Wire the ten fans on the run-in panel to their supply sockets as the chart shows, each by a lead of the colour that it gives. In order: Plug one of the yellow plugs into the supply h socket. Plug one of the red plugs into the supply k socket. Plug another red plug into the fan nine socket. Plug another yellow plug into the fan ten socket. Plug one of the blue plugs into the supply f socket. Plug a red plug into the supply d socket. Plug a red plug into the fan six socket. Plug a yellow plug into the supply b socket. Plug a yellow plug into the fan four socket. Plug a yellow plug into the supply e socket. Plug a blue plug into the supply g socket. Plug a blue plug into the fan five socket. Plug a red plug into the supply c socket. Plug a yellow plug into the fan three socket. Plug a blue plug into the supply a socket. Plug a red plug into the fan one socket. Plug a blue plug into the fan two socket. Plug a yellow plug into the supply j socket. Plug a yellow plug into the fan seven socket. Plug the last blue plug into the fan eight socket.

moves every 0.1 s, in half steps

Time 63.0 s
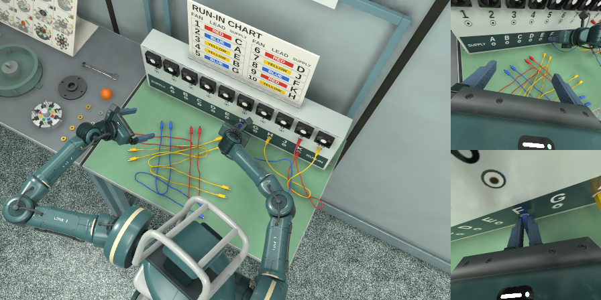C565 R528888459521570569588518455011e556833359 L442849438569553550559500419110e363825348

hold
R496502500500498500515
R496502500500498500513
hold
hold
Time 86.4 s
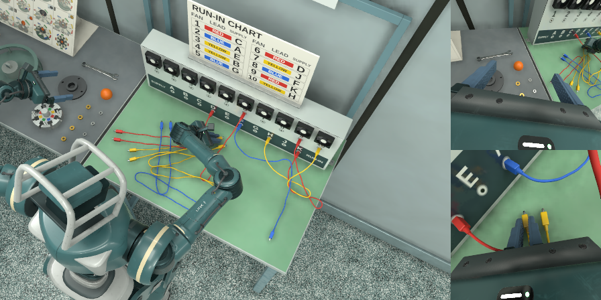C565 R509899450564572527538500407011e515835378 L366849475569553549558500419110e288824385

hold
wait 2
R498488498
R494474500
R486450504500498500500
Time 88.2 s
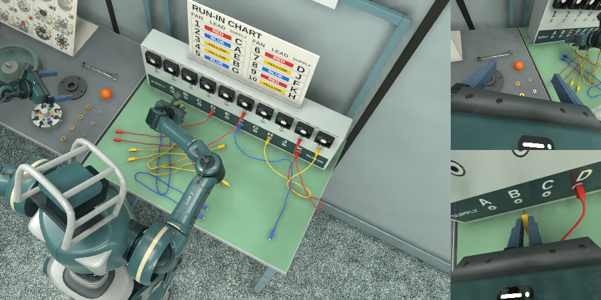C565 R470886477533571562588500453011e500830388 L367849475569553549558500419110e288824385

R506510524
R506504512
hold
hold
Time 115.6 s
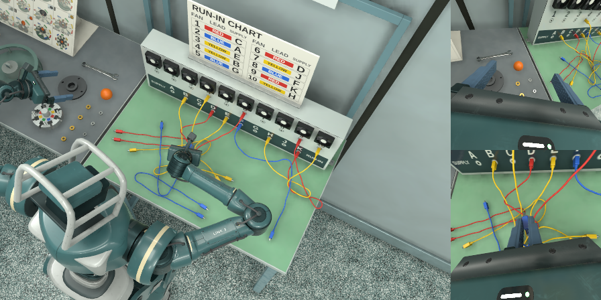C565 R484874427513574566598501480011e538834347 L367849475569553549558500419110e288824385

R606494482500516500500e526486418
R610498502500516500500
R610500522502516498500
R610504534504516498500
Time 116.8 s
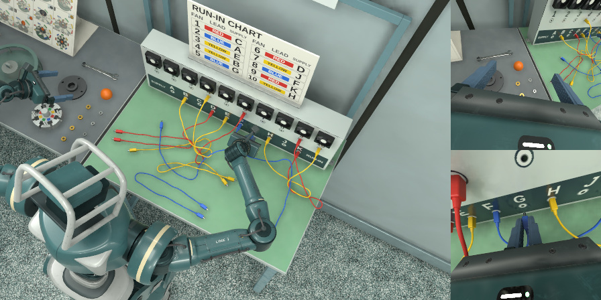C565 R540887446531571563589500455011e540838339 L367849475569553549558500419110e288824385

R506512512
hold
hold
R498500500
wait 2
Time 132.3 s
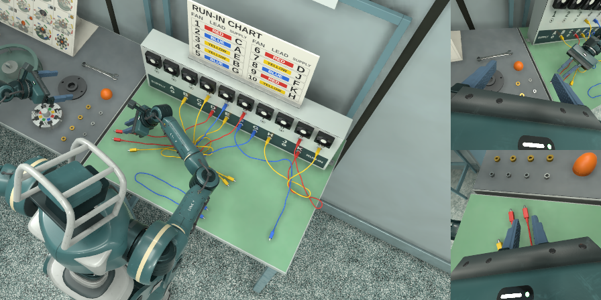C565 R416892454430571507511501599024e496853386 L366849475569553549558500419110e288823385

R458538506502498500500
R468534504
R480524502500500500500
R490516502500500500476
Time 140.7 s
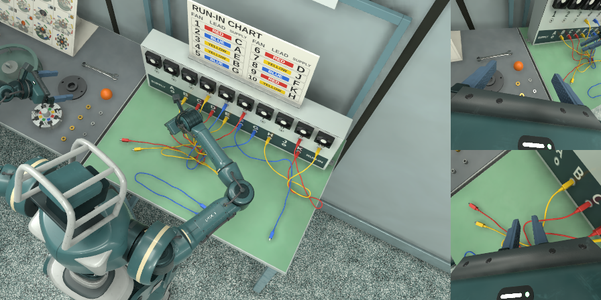C565 R463879455461583540572500569024e524838370 L367849475569553549558500419110e288824385

R472504470504446506500
R472504470504446508500
R470504470506446510500
R468506470506446512500
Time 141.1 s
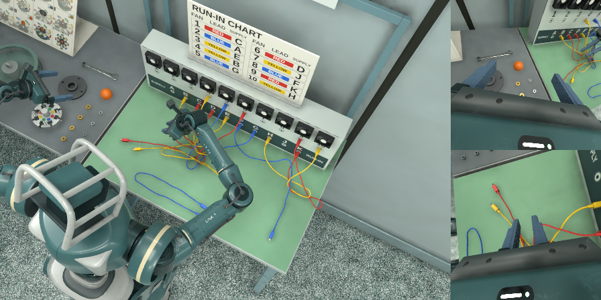C565 R457879450445580526544501590024e523843370 L367849475569553549558500419110e288824385

R470508470504446512500
R472510470502446512500
R474510470500446512500
R474518470500454510500
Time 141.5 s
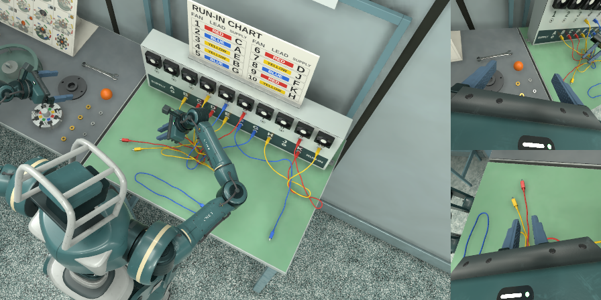C565 R451881443432574503505501600024e518848373 L367849475569553549558500419110e288824385

R472530474500466506500
R478530482500480502500
R490516492500490500500
R498504498500498500500
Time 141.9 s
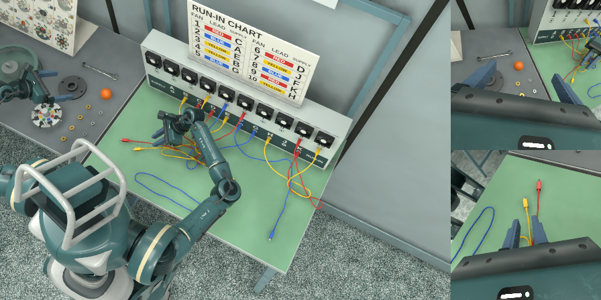C565 R446886438431571487482501598024e514851376 L367849475569553549558500419110e288824385

hold
hold
R472514496
R444528490500498500500
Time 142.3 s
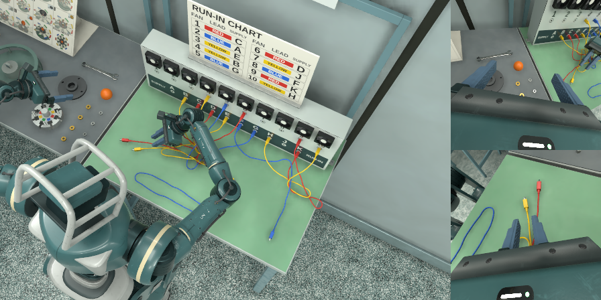C565 R444887438431571487483500598024e513852376 L367849475569553549558500419110e288824385

R434538488
R444540492500498500500
R456540492
R470532496
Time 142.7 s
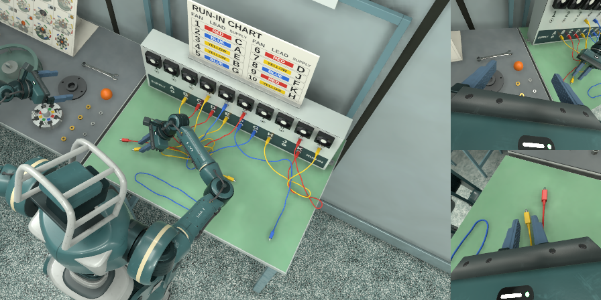C565 R432895435431571486481501598024e508857378 L367849475569553549558500419110e288824385

R482524498
R490516500500500500476
R494508500
R498502500
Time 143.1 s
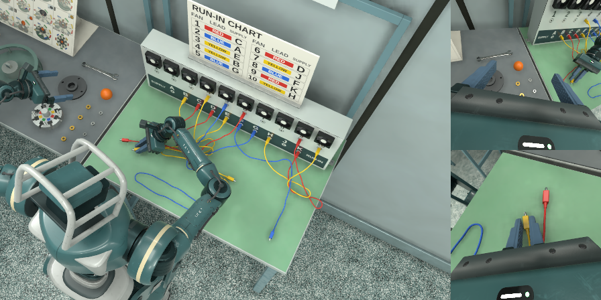C565 R429899435431571486481501598011e506859378 L367849475569553549558500419110e288824385

hold
R500498500
R502486500
R506468502
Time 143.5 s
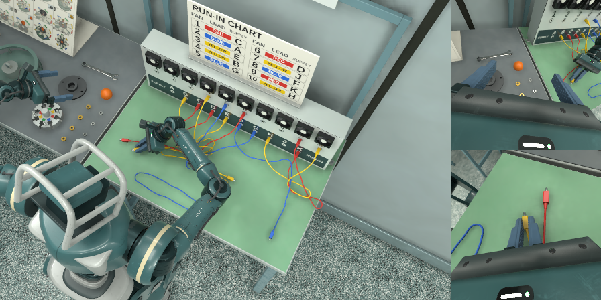C565 R429898435431571486481501598011e506858379 L367849475569553549558500419110e288824385

R514446508502504500500
R520430514500512500500
R520434518500528500500
R520450522500544500500
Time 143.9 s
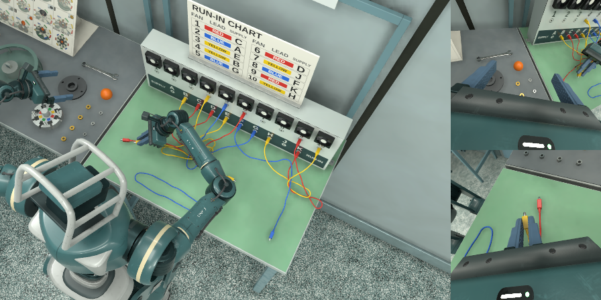C565 R433885438430571494491501600011e511852378 L367849475569553549558500419110e288824385

R520460524500550502500
R522466526500548502500
R520474524500540500500e528476482
R516484518500530500500
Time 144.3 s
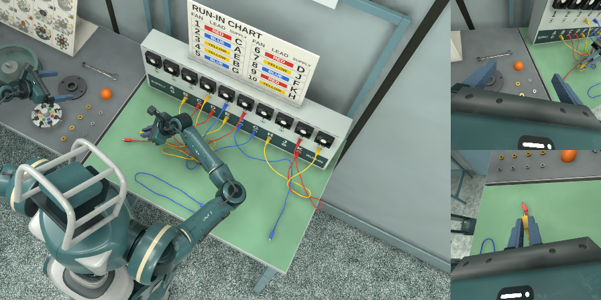C565 R437878443432571518526501597011e519848373 L367849475569553549558500419110e288824385

R510492510500518500500
hold
R500500500
hold
hold
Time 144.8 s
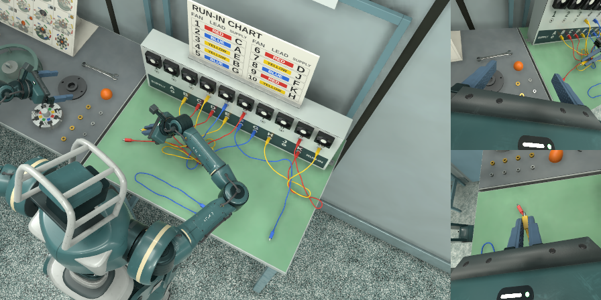C565 R438877444433571523533501594011e520847372 L367849475569553549558500419110e288824385

hold
hold
R498502500
hold
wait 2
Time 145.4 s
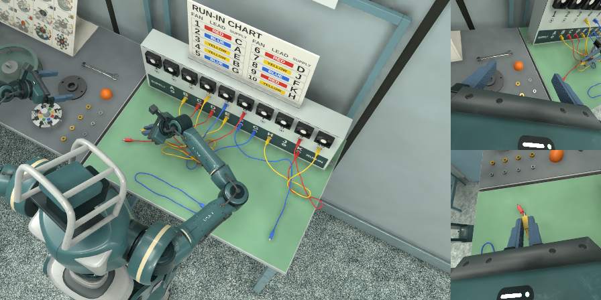C565 R438877444433571523533501594011e520847372 L367849475569553549558500419110e288824385

R506494504500510500500
R514490510500520500500
R522484520500534498500
R528482526500544500500
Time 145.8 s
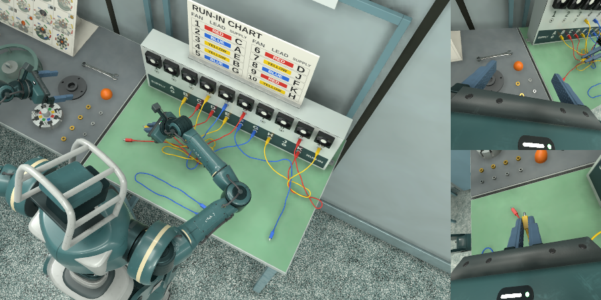C565 R441875448439571535550501586011e522845370 L367849475569553549558500419110e288824385

R532480530500550500500
R536480530500550500500
R536480532500550500500
R538484534500550500500
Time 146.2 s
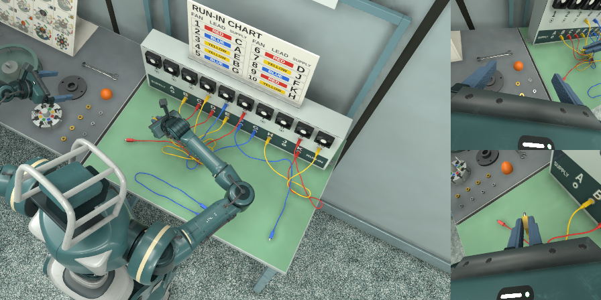C565 R449871454456571555578501562011e524839369 L367849475569553549558500419110e288824385

R540486534500552500500
R540486530500552500500
R538488528500550500500
R538490528500550500500
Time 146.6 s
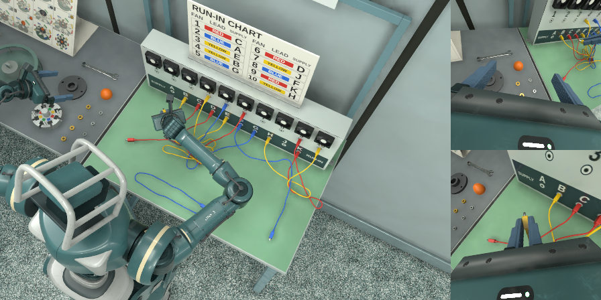C565 R458868461479571567596501529011e523837371 L367849475569553549558500419110e288824385

R538490530500552500500
R538488530500552500500
R538488530500550500500
R536490528500550500500e468484530
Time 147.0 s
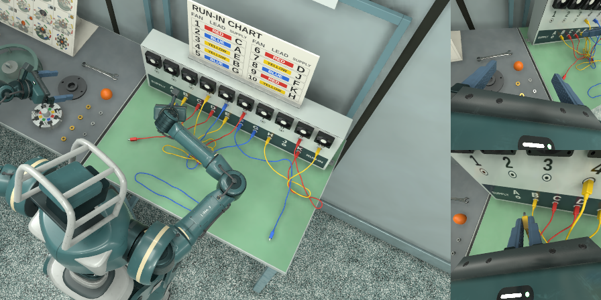C565 R465866467502571570600501496011e518835376 L367849475569553549558500419110e288824385

R536492528500550500500e464480532
R536494530500550498500e458484534
R536498534500542498500e458494530 Le500498500
R534496538500530500500
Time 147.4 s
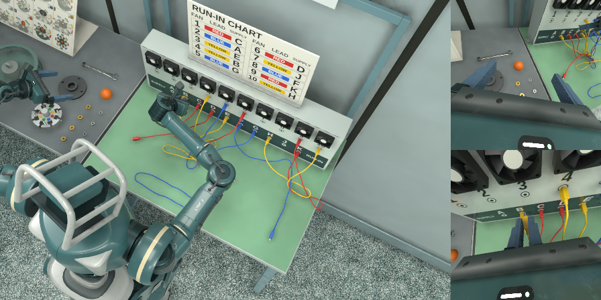C565 R474864475529571564591500459011e509832383 L366849475569553549559500419110e288825385

R526500534500516500500
R516502526500506500500
R508498514
R502498504
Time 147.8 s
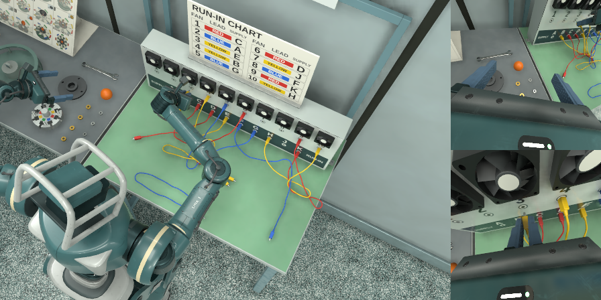C565 R477865479532571563589500455011e505832386 L367849475569553549558500419110e288824385

hold
hold
hold
hold
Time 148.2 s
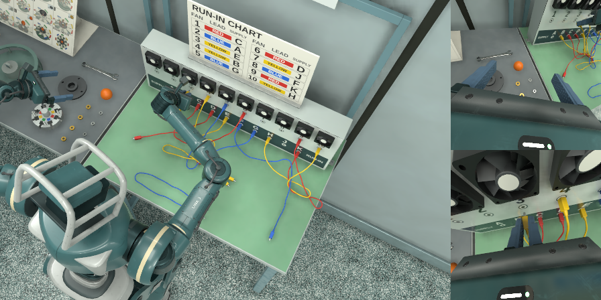C565 R477865479531571563589501455011e506832386 L367849475569553549558500419110e288824385

hold
hold
hold
R502498506
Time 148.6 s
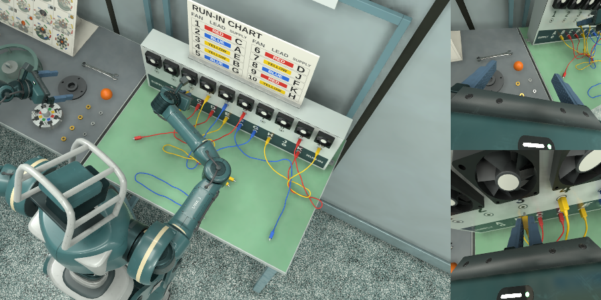C565 R477865479531571563589501455011e506832386 L367849475569553549558500419110e288824385

R504498512
R506498516
R508500516
R508500516
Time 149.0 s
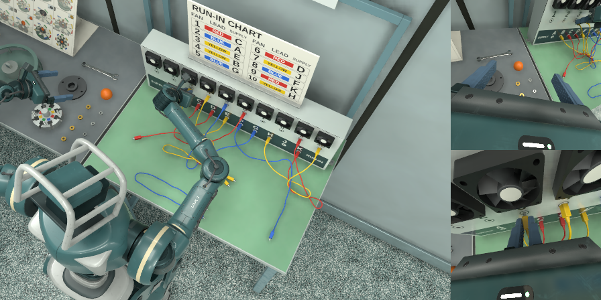C565 R478864482531571563589501455011e504832386 L367849475569553549558500419110e288824385

R508500516
R508500516
R508502516
R506502514
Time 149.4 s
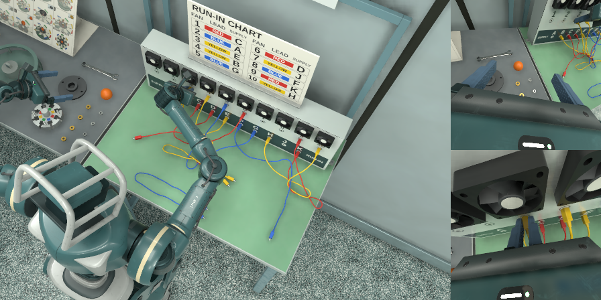C565 R479864484531572562589500455011e503831387 L367849474569553549558500419110e288824385

hold
R502500504
R498500498
hold
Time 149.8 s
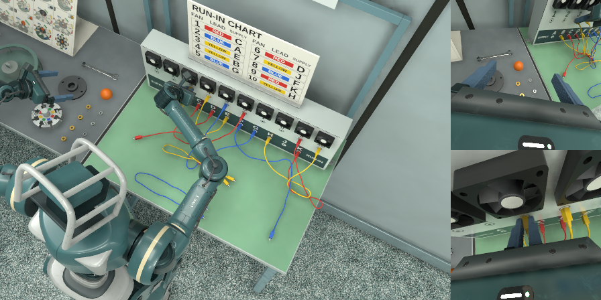C565 R479864484532571563589500455011e503831387 L367849475569553549558500419110e288824385

hold
hold
hold
hold
